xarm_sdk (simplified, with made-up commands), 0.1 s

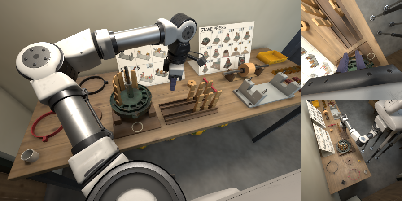R 608 -216 1045, -1 0 -100, -92 39 1, 22. Base. Camera 245 -20 1417, 63 -17 -76, -26 -96 0
arm.set_servo_cartesian([608.5, -215.9, 1045.0, 179.2, -0.2, -112.9])
arm.set_gripper_position(169)
base.move(0.0, 0.0, 0.0)

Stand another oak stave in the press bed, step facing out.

arm.set_servo_cartesian([594.5, -278.2, 1035.0, 179.3, -0.7, -102.9])
base.move(0.1, 0.1, 0.0)
